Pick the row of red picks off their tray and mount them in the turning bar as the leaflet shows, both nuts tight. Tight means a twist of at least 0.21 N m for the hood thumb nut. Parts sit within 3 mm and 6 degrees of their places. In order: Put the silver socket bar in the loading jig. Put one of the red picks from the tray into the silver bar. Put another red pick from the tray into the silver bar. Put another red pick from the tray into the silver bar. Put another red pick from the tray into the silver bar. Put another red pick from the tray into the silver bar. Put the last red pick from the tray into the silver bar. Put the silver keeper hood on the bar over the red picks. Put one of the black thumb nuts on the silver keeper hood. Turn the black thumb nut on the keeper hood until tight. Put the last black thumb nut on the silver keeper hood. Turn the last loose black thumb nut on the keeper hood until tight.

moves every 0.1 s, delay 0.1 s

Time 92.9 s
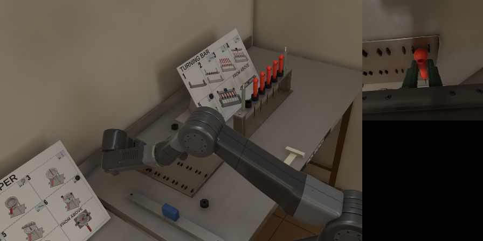C536 R451736511534581547419500559016e502650440

R510479507498505504500
R511483508497506504500
R509489506498504503500
R505495502
hold
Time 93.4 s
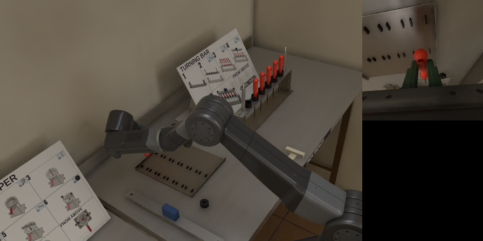C536 R455727515532585541424498565016e507644442

hold
R501499500500500501500
hold
hold
R511488506497505504500
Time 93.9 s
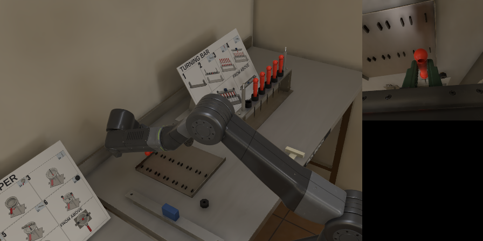C536 R455727515532585541424497565016e507643442

R521477512494509509500
R526471516493511512500
R525470515494512512500
R526470515494512512500
R527470515493511512500
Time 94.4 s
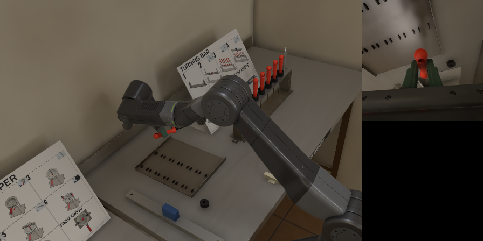C536 R466714522522594526438492578016e518634447

R528471516493511512500
R528472516494511513500
R528472515495511513500
R529473514495511513500
R529474514496511513500
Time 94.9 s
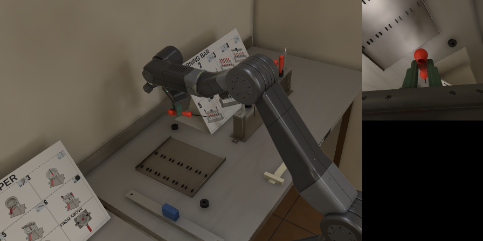C536 R481699532502599512459490590016e534623452

R530475513496511514500
R530476512497511514500
R530478512497511514500
R530480511498511514500
R530481511499511514500
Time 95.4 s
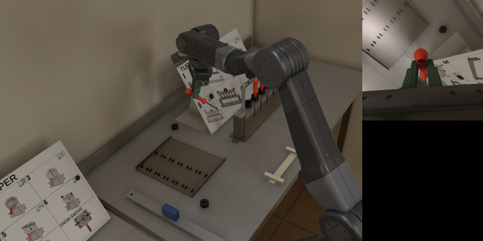C536 R497687539477597507482489598016e550614454

R529482510499511514500
R529483511499512514500
R528485511500512514500
R528486510501511514500
R527487509501512514500
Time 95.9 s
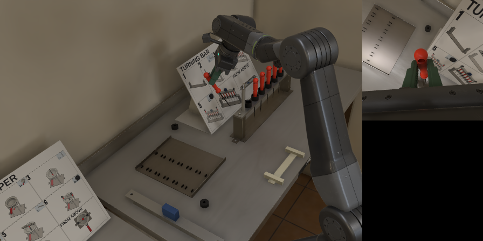C536 R512678546454588514507488599016e565607451

R527488508501512513500
R526490507501512513500
R526491507502513513500
R528492507502513512500
R529493506502514511500
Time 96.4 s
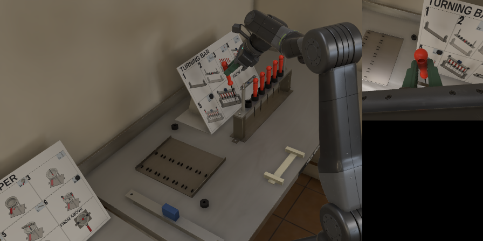C536 R527672551438573528533492594016e576602446

R530495505502514511500
R530496503502514511500
R530497503501514510500
R527499502501512508500
R515499500501507505500
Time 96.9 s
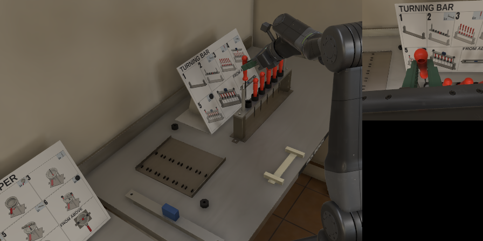C536 R544670554435559547558499582016e584599440

R505499499
hold
hold
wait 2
R499499498
R498499498
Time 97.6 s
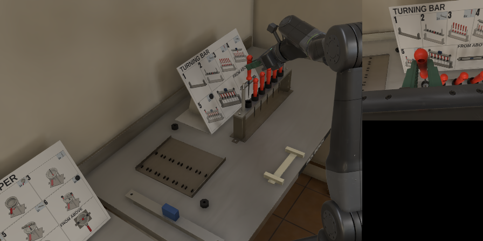C536 R546670554435557550561500579016e585599439

hold
hold
hold
R500505499
R500511499
R500513499499500500500
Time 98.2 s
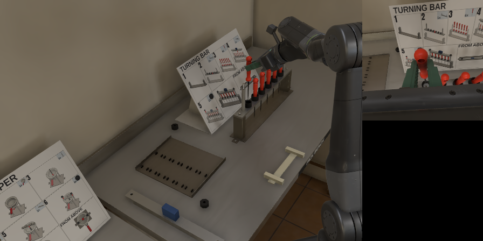C536 R546672554435557550561500579016e585599439

R500512499
R500512499
R501511498
R501506498
R500501499
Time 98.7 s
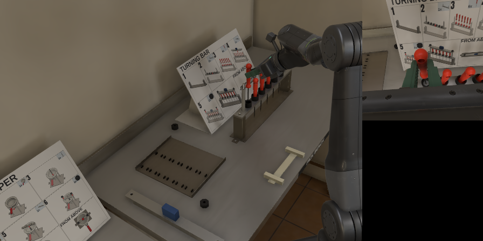C536 R546679554435558549561501579016e585600442

hold
hold
R501514499
R501529499
R500533499
R500530498
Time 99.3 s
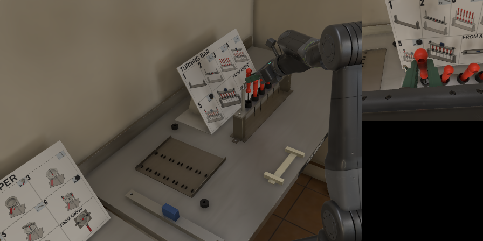C536 R546686554435558549561501579016e585601445

R500523499
R500518499
R500515499
R500514499
R500509499
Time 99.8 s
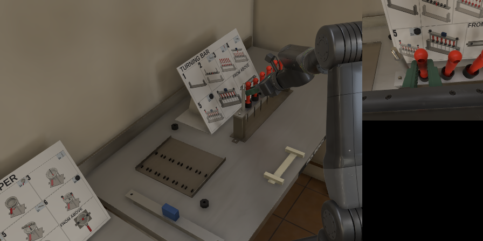C536 R546699554435558549561501579016e584604452

hold
hold
R500501498499500500515
R500501498499500500509
hold
hold
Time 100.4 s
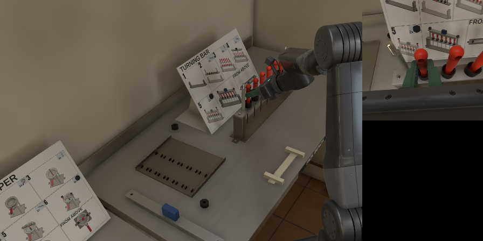C536 R546701554435557550561501579018e585605454

R499499499
hold
R505494494
R515486485
R519484472
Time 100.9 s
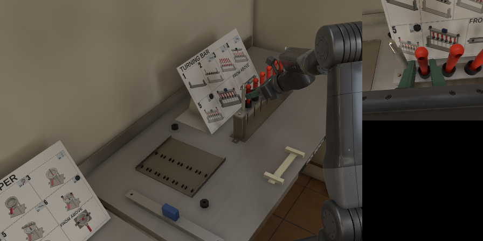C536 R547700553435558549561501579025e585605453

R516492458
R510498455
R508500461
R505500473
R502500488
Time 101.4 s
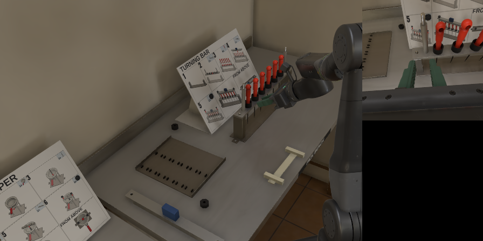C536 R555696532435558550561501579025e589598436

R501500497
hold
hold
B502497500
B508490500
B516481500
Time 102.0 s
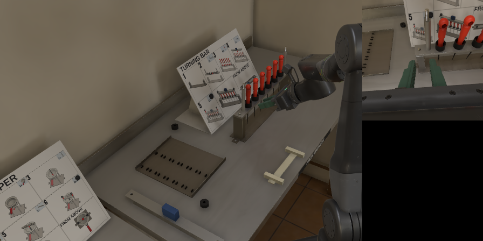C536 R555696531435558549561501579025e589597434

R501500502500500500500 B524471500
B531463500
B536457500
B539454500
B539453500
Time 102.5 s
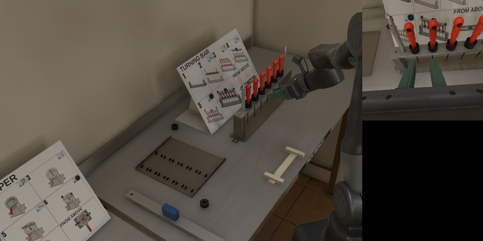C536 R569696548435558549561501579025e603597451

B538455500
B535459500
B530464500
B523472500
B515482499
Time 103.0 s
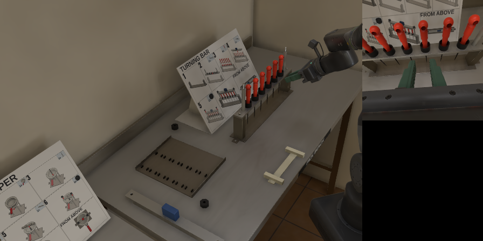C536 R588697573435558549561501579025e622597476

B507492499
hold
hold
hold
hold
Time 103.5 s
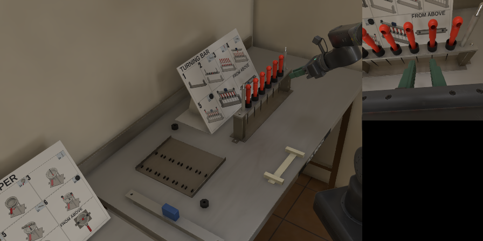C536 R592696578435558549561501579025e626597481

hold
hold
R488502486500495499540
R474505473500490499500
R466506466501488499500
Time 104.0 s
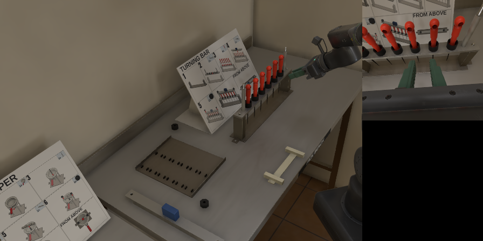C536 R590697576434558547559501581025e625597480

R463507463501486499500
R461507461500485498500
R462508460500485498500
R463509459500485499500
R463508460500486499500
